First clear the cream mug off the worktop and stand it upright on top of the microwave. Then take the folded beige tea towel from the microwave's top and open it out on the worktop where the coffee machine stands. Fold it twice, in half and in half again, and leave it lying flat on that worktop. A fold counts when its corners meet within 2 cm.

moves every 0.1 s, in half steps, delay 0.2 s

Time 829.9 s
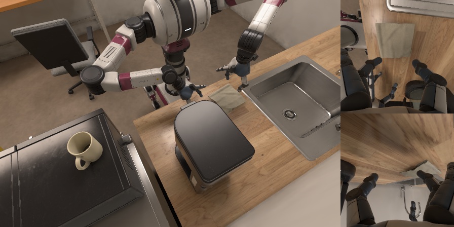C559 R531687376563576484524500597089t500446645i523602629m500553646r477600631e416637374 L572666389500600500549500413069t500544645i523397629m500457646r477397629e610587457

L474572560494492497500t500488500m500512500
L476572556494494497500
L479572548496496498500i500501501m500507499r500502501
L488568531i500500499m500503500r500500501
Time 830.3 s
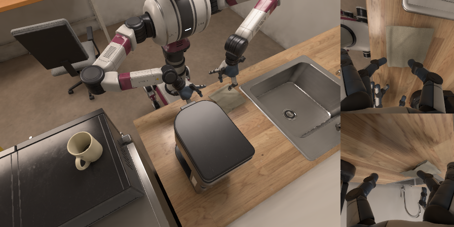C559 R531687376563576484524500597089t500446645i523602629m500553646r477600631e416637374 L567682402503600496553495415045t500532645i523397629m500470647r477397629e611587458

L495560513500498500500t500497499i500501500m500504499
L500548503t500491498i500502502m500513497r500502502
L500536500t500498500i500498498m500502500r500499500
L500520500t500493499i500498498m500509498r500503503
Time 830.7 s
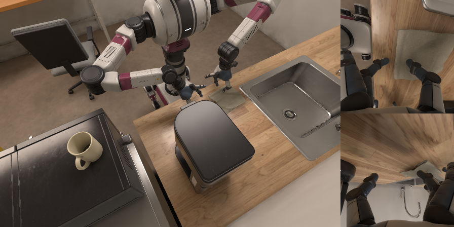C559 R531687376563576484524500597089t500446645i523602629m500553646r477600631e416637374 L565696407504600495554493416036t500529645i523401632m500475646r477398629e609589455

Lt500501501i500496496m500495502r500499499
Lm500495502r500499499
Li500496496m500494502
Lt500502501m500494501
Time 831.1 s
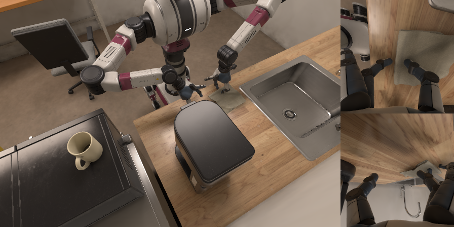C559 R531687376563576484524500597089t500446645i523602629m500553646r477600631e416637374 L565699407504600494554493416026t500524644i523401633m500481645r477399631e609592452

Lm500494501
Lt500497501m500501502
Lt500496500m500502501
Lt500495500m500503501
Lt500494500m500504500
Lm500504500
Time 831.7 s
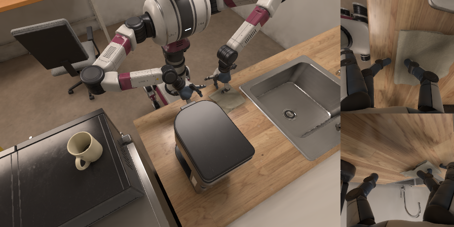C559 R531687376563576484524500597089t500446645i523602629m500553646r477600631e416637374 L565699407504600494554493416027t500524645i523402633m500479646r477398629e609592453

Lt500495500m500504500
Lt500495500m500504501
Lt500495500m500504500
Lt500495500m500505500
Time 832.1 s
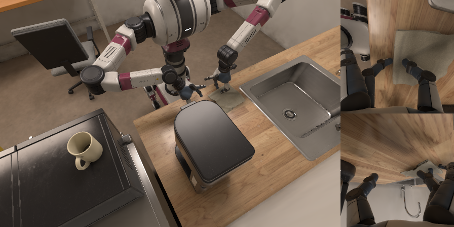C559 R531687376563576484524500597089t500446645i523602629m500553646r477600631e416637374 L565699407504600494554493416019t500519645i523402633m500483646r477398629e609592453

Lt500495500m500505500
Lt500495500m500505500
Lt500495500m500505500
Lt500495500m500505500
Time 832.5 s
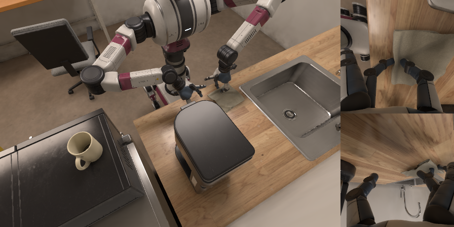C559 R531687376563576484524500597089t500446645i523602629m500553646r477600631e416637374 L565699407504600494554493416009t500515645i523402633m500488647r477398629e609592453

Lt500495500m500505500
Lt500500499m500506500
Lt500500499m500507499
Lm500508499
Lt500498499m500505498
